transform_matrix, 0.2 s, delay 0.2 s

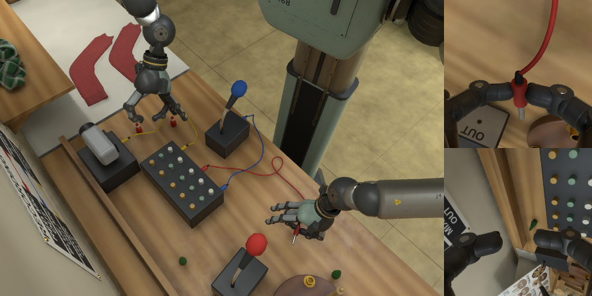R 439 -235 272, 53 15 -83, -83 28 -48, 27, tips 0 -23 129, 23 100 131, 0 21 131, -23 103 129. L 359 216 60, 23 -23 -95, -16 95 -27, 8, tips 0 15 128, 23 -80 145, 0 -10 130, -23 -77 145. Base. Camera 737 265 1004, -41 -34 -85, -63 78 -1
right matrix: -0.158 -0.832 0.532 0.439 -0.948 0.278 0.153 -0.235 -0.275 -0.481 -0.833 0.272; gripper: 0.027; thumb: 0.000 -0.023 0.129; index: 0.023 0.100 0.131; middle: 0.000 0.021 0.131; ring: -0.023 0.103 0.129
left matrix: -0.960 -0.163 0.228 0.359 -0.215 0.950 -0.228 0.216 -0.179 -0.268 -0.947 0.060; gripper: 0.008; thumb: 0.000 0.015 0.128; index: 0.023 -0.080 0.145; middle: 0.000 -0.010 0.130; ring: -0.023 -0.077 0.145
base: 0.000 0.000 0.000

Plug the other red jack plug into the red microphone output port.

right index: 0.023 0.103 0.129
left matrix: -0.986 0.083 0.145 0.403 0.024 0.929 -0.369 0.183 -0.165 -0.360 -0.918 0.050; gripper: 0.000; thumb: 0.000 0.008 0.124; index: 0.023 -0.078 0.145; middle: 0.000 0.000 0.124; ring: -0.023 -0.078 0.145
